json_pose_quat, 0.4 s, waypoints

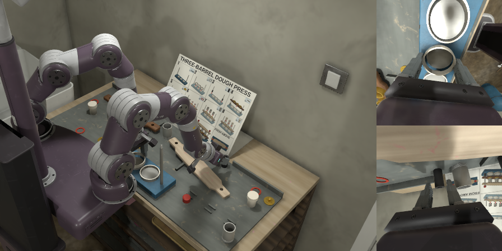R 553 -256 68, 70 -10 -71, 14 99 0, 36. L 335 0 65, 0 0 -100, -100 9 0, 76. Base. Camera -467 -836 1226, 61 45 -65, 62 -78 4
{"right": {"position": [0.553, -0.256, 0.068], "rotation": [0.381, 0.064, 0.922, -0.027], "gripper": 0.036}, "left": {"position": [0.335, 0.000, 0.065], "rotation": [0.001, 0.676, -0.737, 0.000], "gripper": 0.076}, "base": [0.000, 0.000, 0.000]}

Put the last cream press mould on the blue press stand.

{"right": {"position": [0.567, -0.258, 0.053]}, "left": {"position": [0.334, 0.000, 0.057], "rotation": [0.001, 0.676, -0.737, -0.001], "gripper": 0.072}}
